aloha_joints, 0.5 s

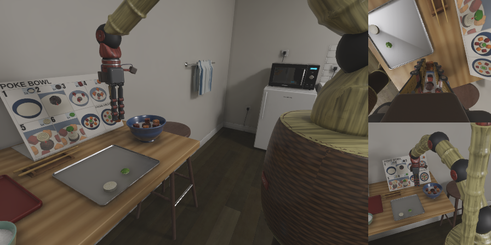R joints 13 41 21 63 1 54 -62, 744 -164 1007, 1 1 -100, 75 -66 0, 21. Torso joints 330. Base. Camera 391 498 1242, 12 -93 -35, -99 -13 2
[0.233, 0.717, 0.370, 1.108, 0.019, 0.935, -1.089, 0.16, 0.330, 0.000, 0.000, 0.000]

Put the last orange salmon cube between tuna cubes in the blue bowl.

[0.378, 0.701, 0.388, 1.132, 0.017, 0.909, -1.622, 0.14, 0.330, 0.000, 0.000, 0.000]
